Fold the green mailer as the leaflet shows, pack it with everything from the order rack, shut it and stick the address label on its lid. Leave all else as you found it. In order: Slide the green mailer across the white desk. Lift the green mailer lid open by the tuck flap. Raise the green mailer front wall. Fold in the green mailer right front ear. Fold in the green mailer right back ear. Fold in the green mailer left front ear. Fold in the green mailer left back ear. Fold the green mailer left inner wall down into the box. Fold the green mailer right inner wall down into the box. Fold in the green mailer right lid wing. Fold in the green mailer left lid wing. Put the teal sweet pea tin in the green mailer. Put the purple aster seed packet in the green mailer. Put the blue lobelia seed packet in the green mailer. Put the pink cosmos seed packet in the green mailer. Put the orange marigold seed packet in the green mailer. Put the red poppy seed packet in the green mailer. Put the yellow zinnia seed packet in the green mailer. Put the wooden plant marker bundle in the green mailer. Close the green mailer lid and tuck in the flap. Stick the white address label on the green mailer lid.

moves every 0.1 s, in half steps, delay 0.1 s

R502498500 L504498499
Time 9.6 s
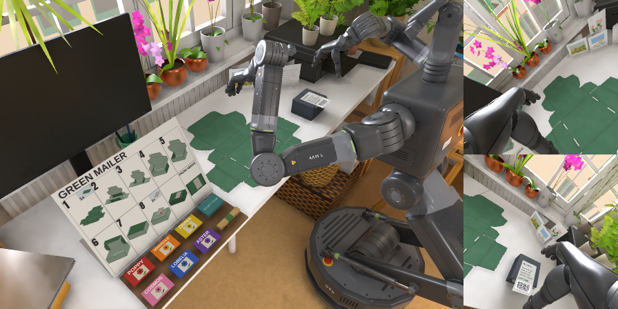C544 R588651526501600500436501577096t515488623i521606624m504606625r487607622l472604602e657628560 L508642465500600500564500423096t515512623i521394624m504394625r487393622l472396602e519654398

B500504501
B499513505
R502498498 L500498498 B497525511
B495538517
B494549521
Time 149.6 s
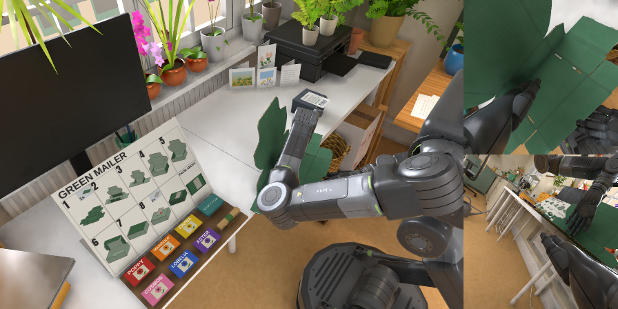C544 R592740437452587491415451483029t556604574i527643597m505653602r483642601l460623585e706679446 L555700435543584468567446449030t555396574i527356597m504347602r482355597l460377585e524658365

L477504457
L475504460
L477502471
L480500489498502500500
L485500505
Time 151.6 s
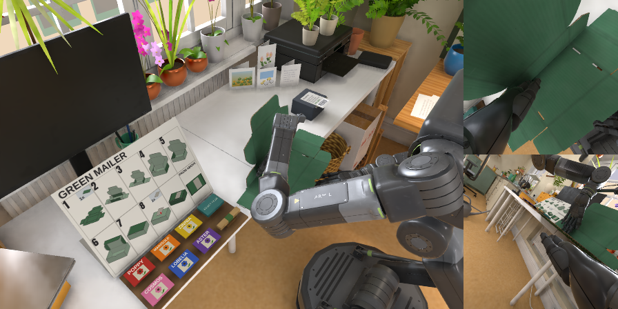C544 R592740437452587491415451483029t556604574i527643597m505653602r483642601l460623585e706679446 L541701433542584465563445445030t555396574i527356597m504347602r482355597l460377585e520655359

hold
hold
L500500500
hold
L498502500
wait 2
L500498500
hold
L498498502
L495498505
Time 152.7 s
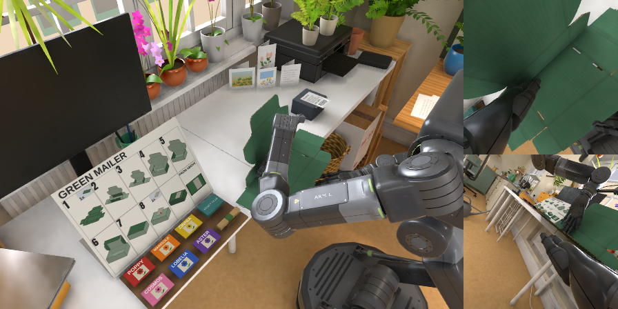C544 R592740437452587491415451483029t556604574i527643597m505653602r483642601l460623585e706679446 L541701433542584465563445445030t555396574i527356597m504347602r482355597l460377585e520655359

L491498510e497490509
Re501498506 L489498510
L489498510
L491500508
L491498508
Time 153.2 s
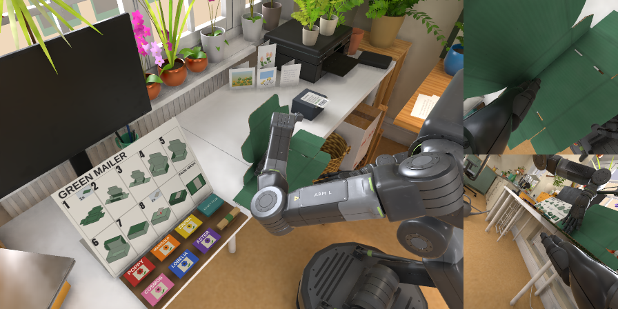C544 R592740437452587491415451483029t556604574i527643597m505653602r483642601l460623585e706679447 L539701434542584465563445445030t555396574i527356597m504347602r482355597l460377585e520653361

hold
hold
hold
R496496499 L510492496
R492492499 L519488495
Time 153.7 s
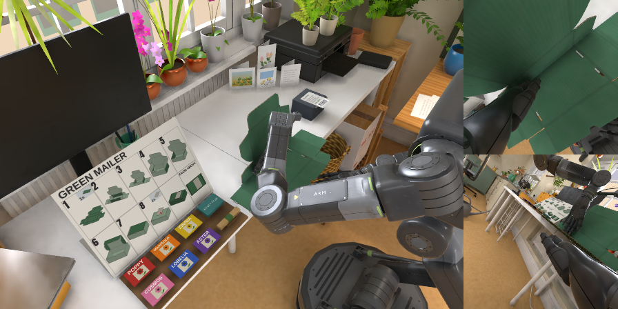C544 R592740437452587491415451483029t556604574i527643597m505653602r483642601l460623585e706679447 L538701435542584465563445445030t555396574i527356597m504347602r482355597l460377585e520653361

R488488498498502500500 L533484501495500497500
R488488498 L538484508490500491500
Re497504494 L543482517488500488500
L548484518488500486500
L550486520486500486500
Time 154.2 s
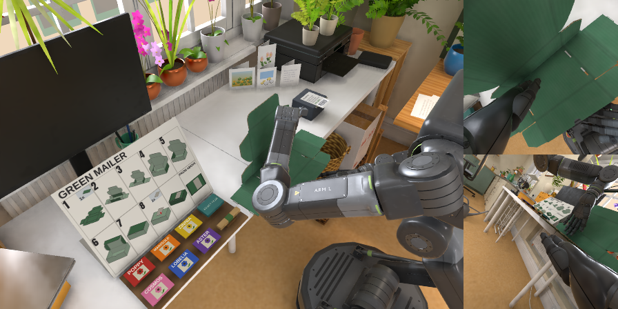C544 R590738437451587491415451484029t556604574i527643597m505653602r483642601l460623585e705679448 L546697437546579460560439448030t555396574i527356597m504347602r482355597l460377585e521653365

L548486518485500484500e511488545
L541488517488500486500e505476542
L535490515490498487500e500472535
L524502508492500491500e498480523
L511508502
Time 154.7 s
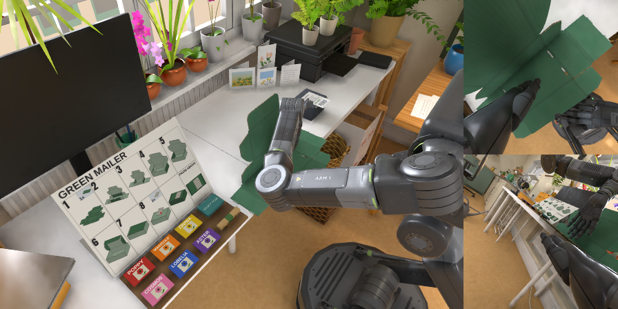C544 R590738437451587491415450484029t556604574i527643597m505653602r483642601l460623585e705679447 L557695440554569453553428455030t555396574i527356597m504347602r482355597l460377585e524650376

L502510498
hold
hold
hold
L500500500
L500508502
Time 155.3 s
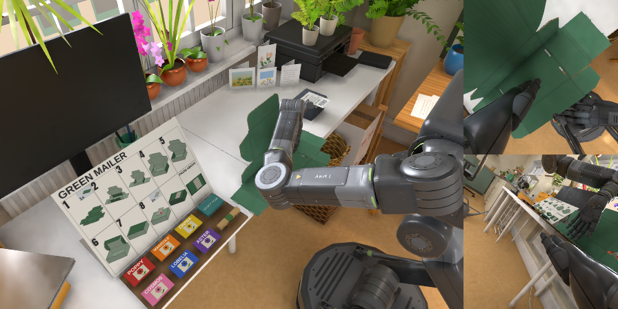C544 R590738437451587491415450484029t556604574i527643597m505653602r483642601l460623585e705679447 L558696440555568452552427456030t555396574i527356597m504347602r482355597l460377585e523649377

L500514502502498500500
L500518502
L500520498
L500516498m502498497
L498514498495502495500m502497496
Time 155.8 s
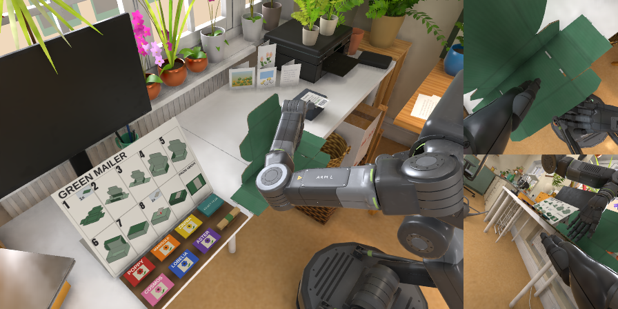C544 R590738437451587491415450484029t556604574i527643597m505653602r483642601l460623585e705679447 L558697441554571455554430454029t555396574i527356597m503349605r482355597l460377585e524650376

L498514498m502497496
L499516496m503497497
hold
hold
Lm504496496
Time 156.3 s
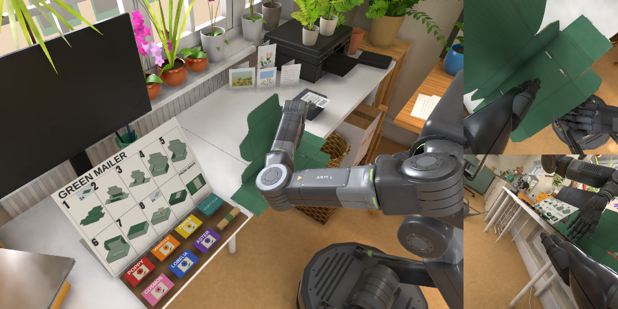C544 R590738437451587491415450484029t556604574i527643597m505653602r483642601l460623585e705679447 L558698441553572455555431453028t555396574i527356597m503350605r482355597l460377585e524650376

Lm504495496
L500516498m504495495
Lm504493492
Lm504494493
Lm505493492
Lm505493491
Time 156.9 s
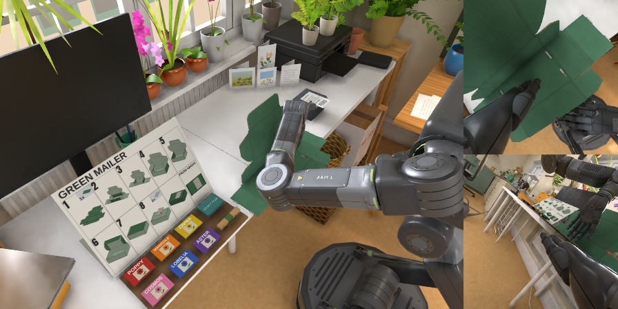C544 R590738437451587491415450484029t556604574i527643597m505653602r483642601l460623585e705679447 L558698441552572455555431454028t555396574i527356597m503350606r482355597l460377585e524650376

L498516498m505493492
Lm505493491
Lm504493491
R496494503
R494490503500498500500 Lm504493491
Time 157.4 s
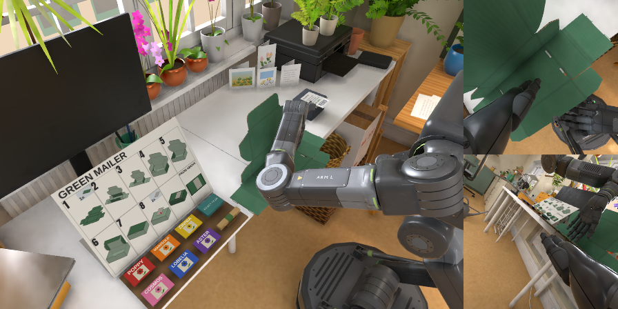C544 R590738437451587491415450484029t556604574i527643597m505653602r483642601l460623585e705679447 L558698441553572455555431454031t555396574i527356597m505345601r482355597l460377585e524650376

R494484503 L498514498m503496493
R498480500
R500480500 L498516498
R500482500 Lm502496494
R498484500
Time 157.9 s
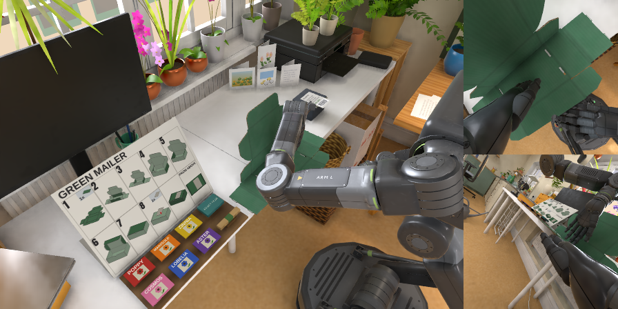C544 R590733437451587490415450483029t556604574i527643597m505653602r483642601l460623585e706679446 L558698441553572455555431454031t555396574i527356597m505344598r482355597l460377585e524650376

R498480500 Lm502496495
R496478501 Lm502497496
R496476501
R494476501500502498500 Lm502497497
R496476501501502496500l500502498 Lm502497498
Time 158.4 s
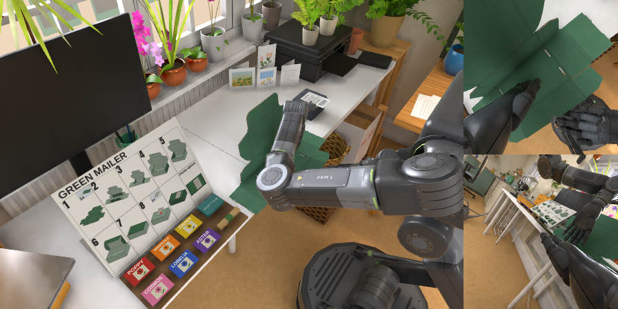C544 R590729437452587490415451483029t556604574i527643597m505653602r483642601l460621587e707679442 L558698441552572455555431453031t555396574i527356597m505345598r482355597l460377585e524650376

R496476503501504496500 Lm502498499
R496476503503502495500l501503496 Lm502501501
R495476505501502496500l501503496 L497516496
R494478503502502498500l500504495 Lm501501501
R494484503l500504496 Lm501502503
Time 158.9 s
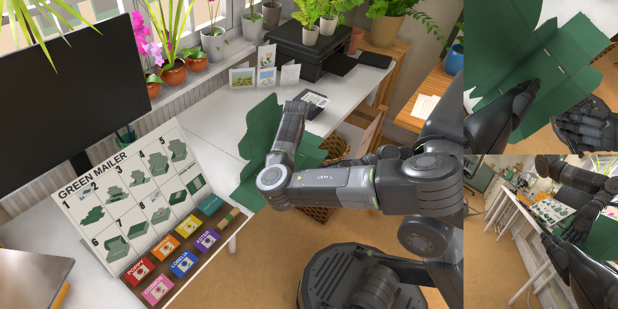C544 R590724437455589491412455485029t556604574i527643597m505653602r483642601l461619588e707680436 L558698442552573455555431453032t555396574i527356597m505343597r482355597l460377585e524650376

Rl500505495 L499516494m501502503
Rl500505495 Lm501503504
Rl499505494 Lm500506507
R496498501502500500500l498506493 L501516494m500507508
L501518494m500507509
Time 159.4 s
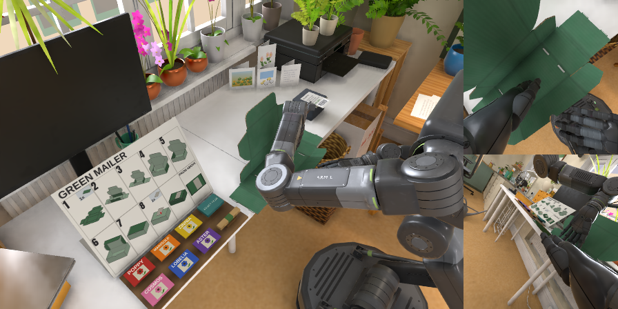C544 R589723438455589492412455485029t556604574i527643597m505653602r483642601l462622587e707680434 L558699442552573455555431453032t555396574i527356597m505342596r482355597l460377585e524650376

Rl498505493 Lm500506508
Rr500499500l498504494 Lm500507509
Rr500503496
R496498503
R495498507 L501518492m500508509
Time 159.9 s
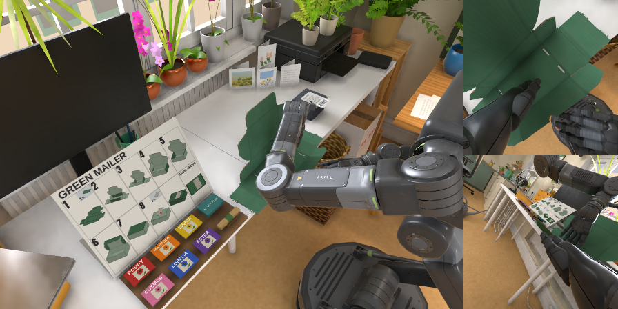C544 R589723438456589492412455485029t556604574i527643597m505653602r483641603l460624584e706681433 L558699442552573456556432452032t555396574i527356597m505343598r482355597l460377585e524650376

R494498511
R492498513l498503496 Lm500508509
R490498514500502500500l497502497 Lm500510510
R490496514 Lm500511511
R492492511 Lm500512512
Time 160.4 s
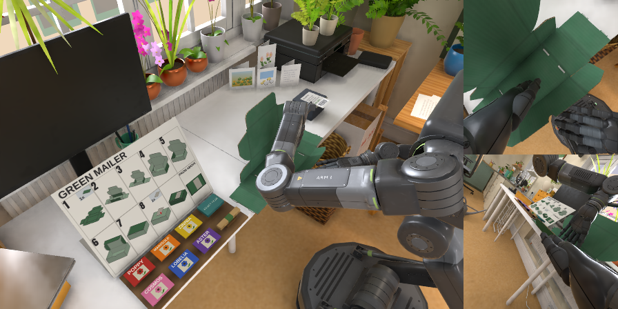C544 R588723439455589493412455485029t556604574i527643597m505653602r483642601l462625583e706681435 L557699442551574456556433452031t555396574i527356597m505343598r482355597l460377585e524650376

R491488508500502498500l496501498 Lm500510511
R493486505499504496500 Lm500511511
R493486505499504496500l495501498 Lm499511512
R493488507 Lm499512512
R491486508501502496500 L505520491m499511512
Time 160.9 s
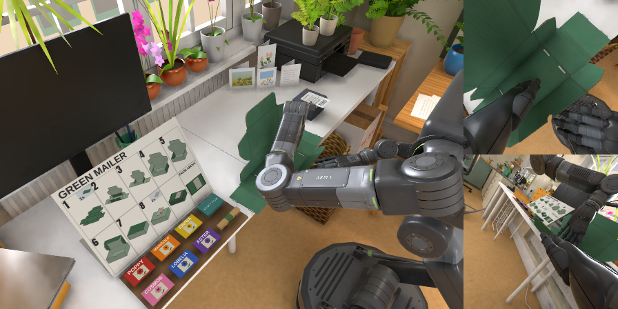C544 R587721440457590493411456487029t556604574i527643597m505653602r483642601l461623585e704682433 L557699442551574456556433452031t555396574i527356597m505344598r482355597l460377585e524650376

R491488510499504496500l495502497 Lm499513513
R491488508499504496500 Lm499513514
R489488510 Lm499514514
R489486510502504498500l495503496 Lm499514515
R489488510499504496500
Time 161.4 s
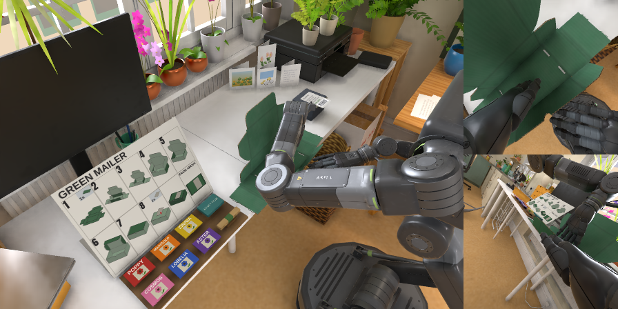C544 R585718442459591495410459488029t556604574i527643597m505653602r483642601l460623586e701684431 L557699442551574457556433451031t555396574i527356597m504345599r482355597l460377585e524650376

R491488510499504496500l496502496 Lm500515515
R489488510499504496500 Lm500516516
R489488510l497502496 Lm500517516
R489490510501504496500l497503494 Lm500517517
R489490510r499503496
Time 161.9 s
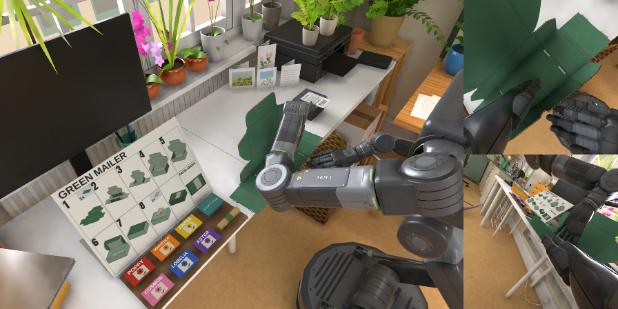C544 R584716443462592496408462489029t556604574i527643597m505653602r483642601l460621588e698686429 L557699442551575457556433451031t555396574i527356597m504345600r482355597l460377585e523650376

R489490510499504496500r499503495
R489490510499504496500r499504495l497504493 Lm499518516
R489492508499504496500r498504494l498504493
R487492510501504496500r498504493l498504493
R486494511r498504493l499504493e479508493 Lm499517515
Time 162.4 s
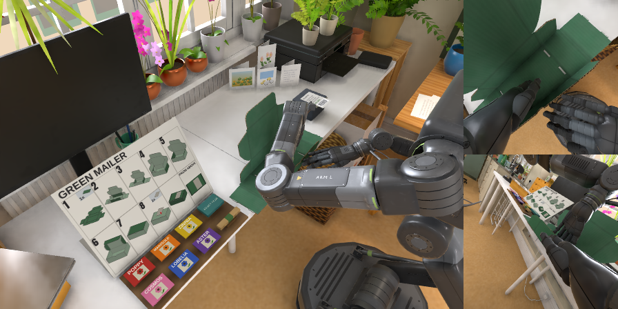C544 R582714445465594497407465492029t556604574i527643597m505653602r484642601l459623585e694687428 L557699443550575457557434451030t555396574i527356597m504346601r482355597l460377585e523650376

R487494510499502496500r498504492l499503493 Lm500518516
R487496510499500496500r497505491l501502497
R487496510499500494500r496504492l502499501
R487498510r496503495l502498504
R487500510499502494500r496503495l501497504
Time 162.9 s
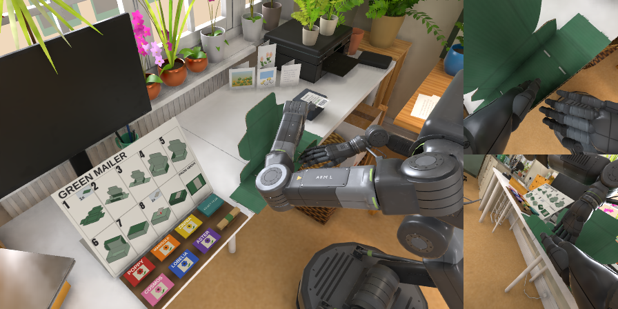C544 R579713447467594497406467492029t556604574i527643597m505653602r484643597l460625583e690689429 L557699443550575457557434451030t555396574i527356597m504346601r482355597l460377585e523650376

R488500512r495505494
R488500512501502494500r495504496 Lm499519517
R488500512
R489502510499500496500
R491504508499500496500
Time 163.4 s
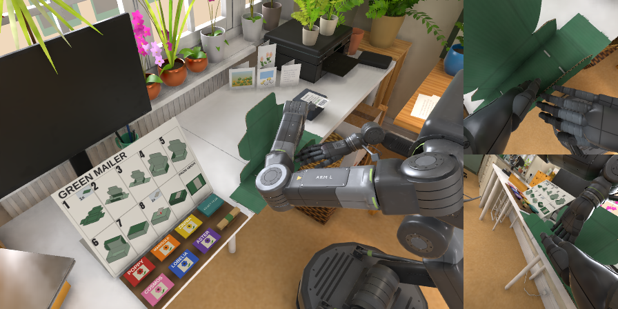C544 R577712449470595498405470492029t556604574i527643597m505653602r482646594l460623585e686690430 L557699443550575457557434451030t555396574i527356597m504346601r482355597l460377585e523650376

R491504508499500494500r497501500
R491504508
hold
R496504503r497500500 Lm499520517
hold
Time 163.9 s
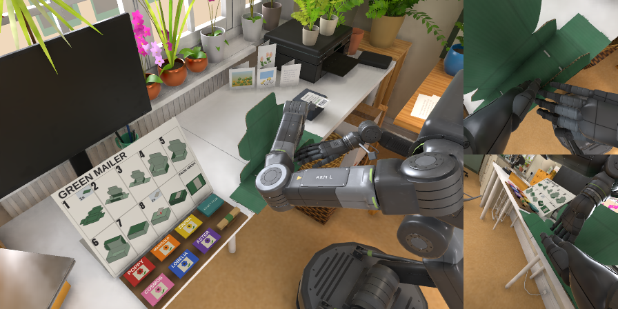C544 R576713450471596498405471491029t556604574i527643597m505653602r482646595l460623585e684691432 L557699443550575457557434451030t555396574i527356597m504346601r482355597l460377585e523650376

Rr497500501
hold
Rr497500501 Lm500520517
Rr498499502
Rr498500501
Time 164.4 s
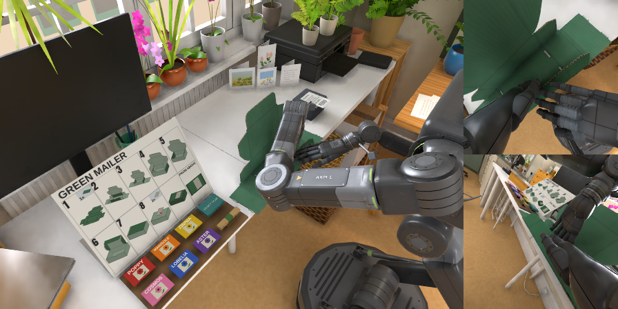C544 R576713450471596498405471491029t556604574i527643597m505653602r482646597l460623585e684691432 L557699443550575457557434451030t555396574i527356597m504347602r482355597l460377585e523650376

Rr498498502
Rr498496504
Rr499496504 Lm499520518
Rr498501498
Rr498503496
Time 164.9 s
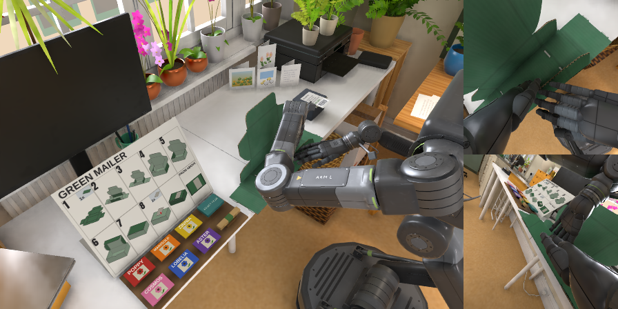C544 R575712450470595498405470491029t556604574i527643597m505653602r482642601l460623585e684691432 L557699443550575457557434451030t555396574i527356597m505346602r482355597l460377585e523650376

R500510502499500496500
R498510502r498502496 Lm499519517
R496510503500500498500r498502496
R496510503r498501497
R496508503r499501497
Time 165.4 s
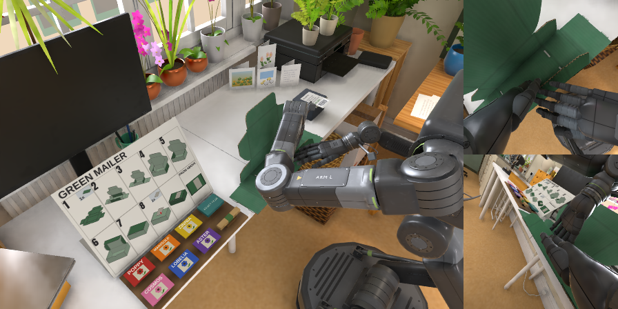C544 R575713451470595498405470491029t556604574i527643597m505653602r482645598l460623585e684691432 L557699443550575457557434451030t555396574i527356597m504346602r482355597l460377585e523650376

Rr499501497 Lm499519517
Rr499501496
hold
Lm499519516
Rr498500497
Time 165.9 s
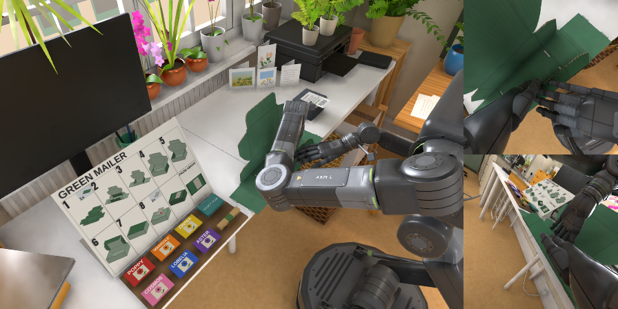C544 R575714451470595498405470491029t556604574i527643597m505653602r482646594l460623585e684691432 L557699443550575457557434451030t555396574i527356597m504346602r482355597l460377585e523650376

Rr498500499
Rr498499500 Lm500520517
Rr498499502
hold
R500500500r498499503
R504496497r498498503
R509492492r498498503
R512494488498502500500r499498503
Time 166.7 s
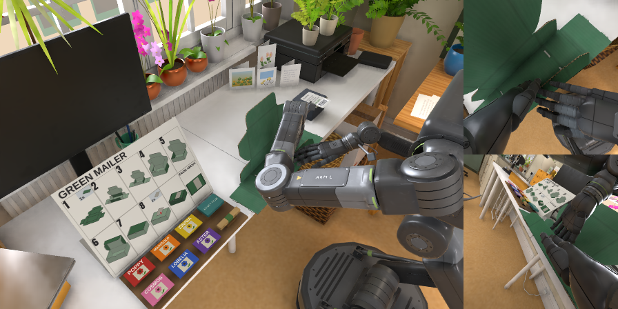C544 R575714451471596498405471491029t556604574i527643597m505653602r482646594l460623585e684691432 L557699443550575457557434451030t555396574i527356597m504347602r482355597l460377585e523650376

R514498486498502502500r499498503 Lm499520517
R517500483499500504500r499498504
R519504483499500506500e529490481
R519508483497498507500
R517512483497498507500r500497504
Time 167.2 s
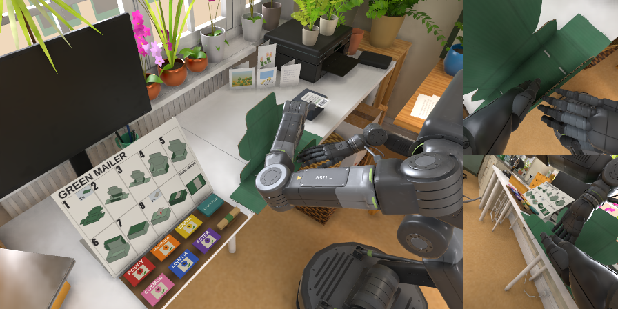C544 R579713447467594498406467492029t556604574i527643597m505653602r481646596l460623585e690689429 L557699443550575457557434451030t555396574i527356597m504347602r482355597l460377585e523650376

R518514485499498506500r500496505
R523512490499498504500
R530506499r501496505
R538500512
R542500523r500495505
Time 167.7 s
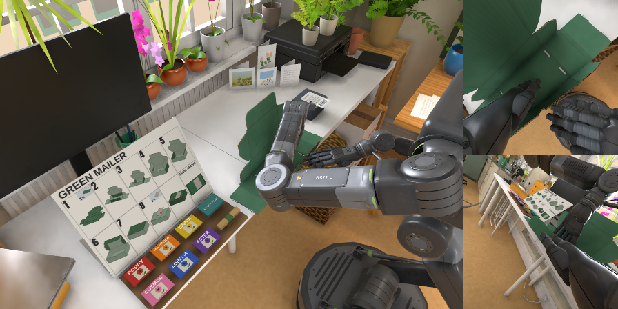C544 R585715444462593496408462490029t556604574i527643597m505653602r482645598l460623585e700684429 L557699443550575457557434451030t555396574i527356597m504347602r482355597l460377585e523650376

R539498526r500500499e538476524
R521498519500498500500r500502498
Rr500503497 Lm500520518
hold
hold
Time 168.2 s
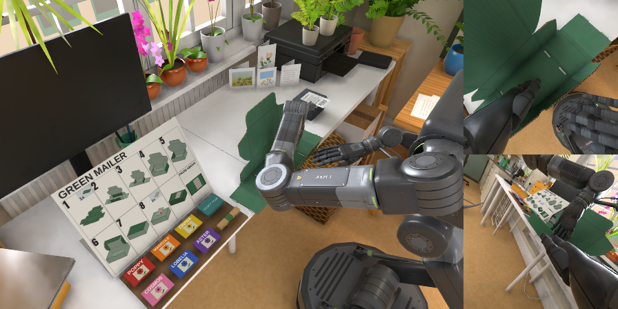C544 R592714448462593496408462490029t556604574i527643597m505653602r482645598l460623585e706681433 L557699443550575457557434451030t555396574i527356597m504347602r482355597l460377585e523650376

hold
R498500500 Lm499519517
R498502500
Lm499518516
R498502500 Lm499519517
hold
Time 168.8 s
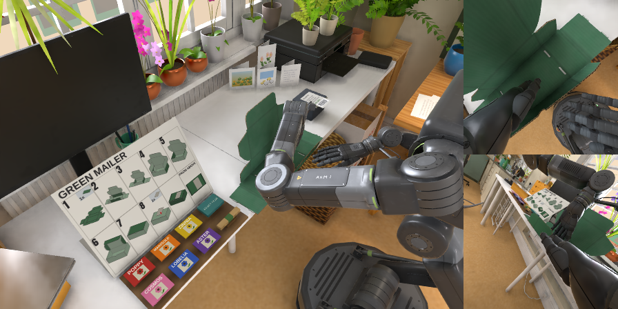C544 R592715448462593496408462490029t556604574i527643597m505653602r482645597l460623585e705681433 L557699443550575457557434451030t555396574i527356597m504346602r482355597l460377585e523650376

Lm500519516
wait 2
R494500499500502498500
R489500496501504496500
R487498492501504494500
R487498492501504492500
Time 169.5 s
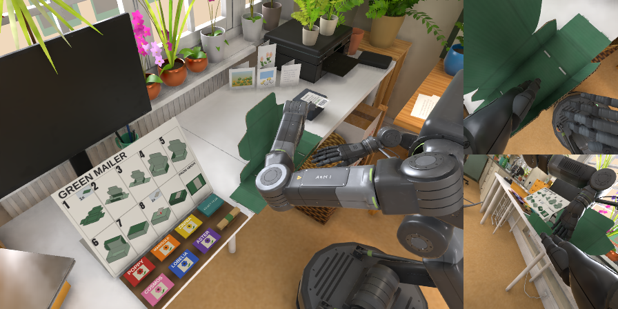C544 R591715448463593496407463491029t556604574i527643597m505653602r482645597l460623585e704682432 L557699443550575457557434451030t555396574i527356597m504347602r482355597l460377585e523650376

R487498494501504492500
R487500494501504494500
R487500494501504494500
R485500494501506494500
R485496496501506492500
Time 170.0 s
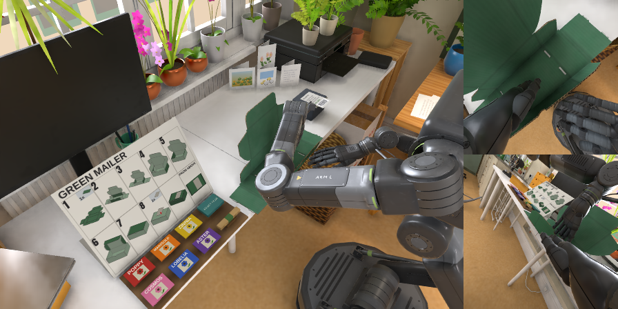C544 R588715446469595498405469494029t556604574i527643597m505653602r482645597l460623585e699685427 L557699443550575457557434451030t555396574i527356597m504347602r482355597l460377585e523650376

R489492498501506492500
R492490501500504490500
R492488503500504490500
R492486503500506490500e477510510
R490486504498506490500e481508517
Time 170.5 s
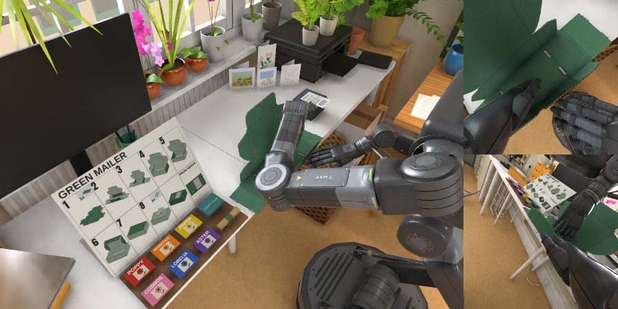C544 R586713446476597500403476498029t556604574i527643597m505653602r482645598l460623585e692688424 L557699443550575457557434451030t555396574i527356597m505347602r482355597l460377585e523650376

R490488504500506490500e480508524 Lm499519517
R490488504500504490500e477508522
R490490502500506488500e476508524
R488490502498506488500
R486490502498506488500
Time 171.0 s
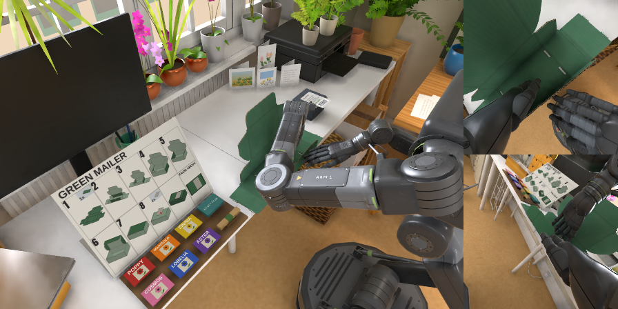C544 R585711447484599501401484502029t556604574i527643597m505653602r483645598l460623585e688690428 L557699443550575457557434451030t555396574i527356597m504346602r482355597l460377585e523650376

R486490502498504488500e465510512
R487490504500506488500
R487490504500506488500e463508522
R487492504500506488500r499501498
R487492506498504486500e463506534 Lm499520516
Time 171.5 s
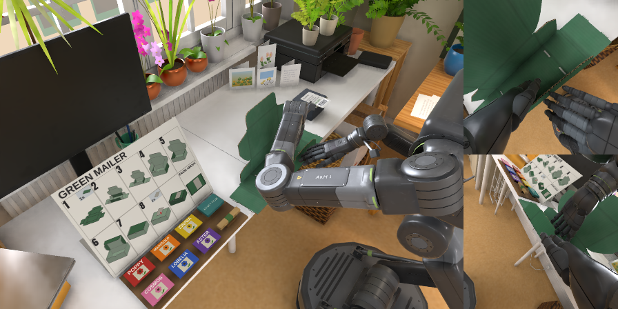C544 R583709447493600501400493507029t556604574i527643597m505653602r483644598l460623585e680692431 L557699443550575457557434451030t555396574i527356597m504346602r482355597l460377585e524650376

R487492508498502486500
R487492508498500486500r498501499e464502542
R489494508498500488500r498502498e466500540 Lm499520517
R489494508500500488500r498502498e468498542 Lm499521517
R489494510500500488500 Lm499521518
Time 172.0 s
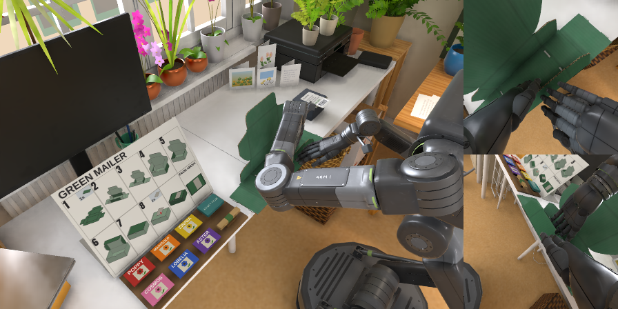C544 R581707449503600500400503509029t556604574i527643597m505653602r483644598l460623585e672693439 L557699443550575457557434451030t555396574i527356597m504347602r482355597l460377585e523650376

R489494508498500490500
R491496508498500490500r497502497
R493500505r497503496
R493502505r496503496e490498514 Lm499520517
R493504505r496502498e497496519
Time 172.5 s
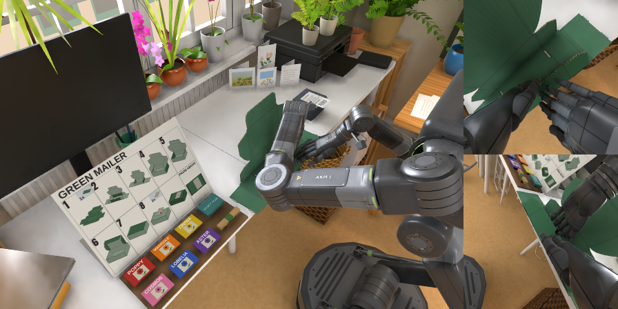C544 R579706450511599500401511508029t556604574i527643597m505653602r484643598l460623585e666692443 L557699443550575457557434451030t555396574i527356597m504347602r482355597l460377585e524650376

R493504505e500494526
Rr496502497e500494524
Rr496503496
R496502503e498498512
Rr496504496 Lm500520518
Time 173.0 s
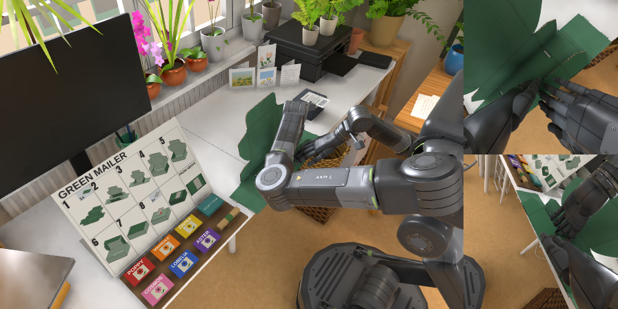C544 R578706450511599500401511508029t556604574i527643597m505653602r483644598l460623585e666691448 L557699443550575457557434451030t555396574i527356597m504347602r482355597l460377585e523650376

hold
L508522487
Rr497504495 Lm500520517
Lm500519517
Rr497504494
Rr497505493 Lm500518516
Rr497503495 Lm500519517
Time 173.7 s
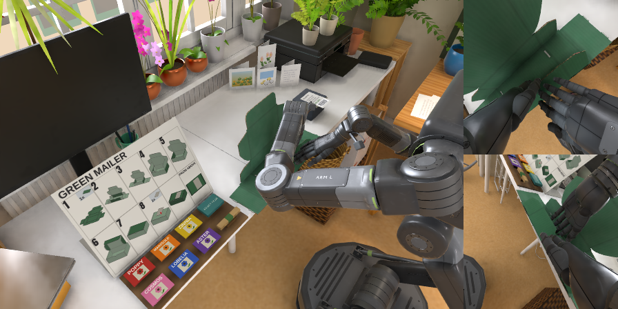C544 R578707450511599500401511508029t556604574i527643597m505653602r482645598l460623585e666691449 L557699443550575457557434451030t555396574i527356597m504347603r482355597l460377585e523650376

R500498498m499501499r498503495
R505496493498502502500r499502496
R511500490499502508500r499503495 Lm499520517
R514506489500500514500r500502496 Lm500521517
R516512489501498520500r500503494 L508520487
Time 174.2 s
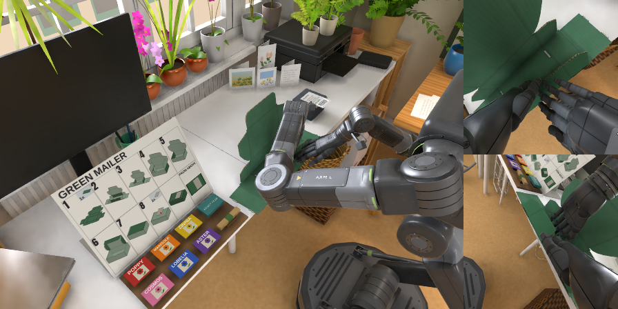C544 R579706449507600500401507509029t556604574i527643597m504653602r481646597l460623585e671691447 L557699443550575457557434451030t555396574i527356597m504347603r482355597l460377585e523650376

R518514487502496522500r500502496 Lm500519515
R520518487500494524500r500503494 Lm499518514
R521520490500490524500r500501496
R521522492500488524500r500503494
R519522495502488522500r500500498 Lm499519516
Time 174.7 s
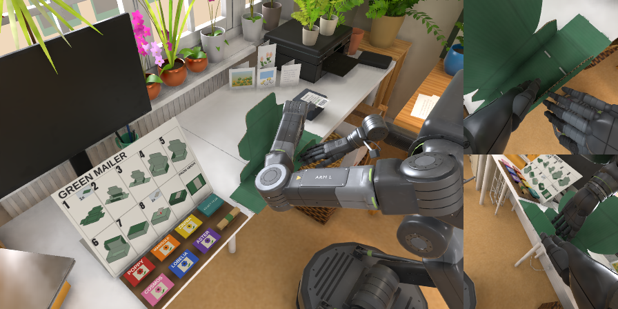C544 R583710446488599500401488504029t556604574i527643597m504653602r481647594l460623585e690688444 L557699443550575457557434451029t555396574i527356597m504347602r482355597l460377585e523650376

R515522493499490520500r501498503 Lm499520516
R512518498499492516500r501496506
R524514508499502508500r501498504 Lm500520517
R540508524500514500500
R551502538501524494500
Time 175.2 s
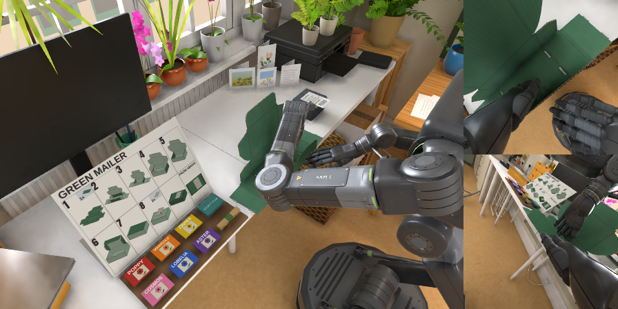C544 R587714446475597499403475498029t556604574i527643597m504653602r482645597l460623585e699683445 L556699443550575457557434451029t555396574i527356597m504348602r482355597l460377585e523650376

R549498551500526490500
R533498539499518492500 Lm499519517
hold
R501500506500502498500 Lm499518517
R498500500 Lm500518516
